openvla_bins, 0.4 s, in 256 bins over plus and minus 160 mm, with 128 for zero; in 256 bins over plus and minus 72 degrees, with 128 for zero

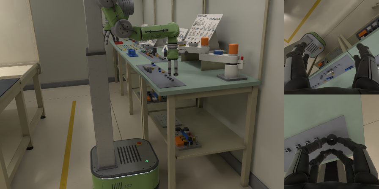R 186 -129 1519, 5 95 31, -12 31 -94, 24, tips 18 -19 146, 18 21 146, -18 5 146, -18 -6 146. L -258 -434 2064, 5 95 30, 52 -28 81, 126, tips 18 74 147, 18 -74 147, -18 -74 147, -18 74 147. Base. Camera 1196, -4 -95 -30

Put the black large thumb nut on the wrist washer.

129 125 130 128 127 128 18 128 128 128 128 128 128 128 128 128 128 128 128 128 128 128 128 128 128 255 128 128 128 128 128 128 128 128 128 128 128 128 128 128 128
